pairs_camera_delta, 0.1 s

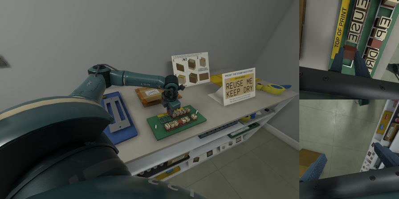R 429 245 44, 0 79 61, -72 -43 55, 110. L 120 68 593, 12 65 75, 41 65 -64, 24. Base. Head 44 38. Camera 1369, 0 -79 -61

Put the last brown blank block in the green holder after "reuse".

R: position x=+0 y=+0 z=+0 | L: position x=+1 y=+13 z=+10 rotation rx=+0.5 ry=+0.0 rz=+0.0 grip=-13 | base forward=+0 left=+0 turn_left=+0.0 | head pan=-0.1 tilt=+0.0
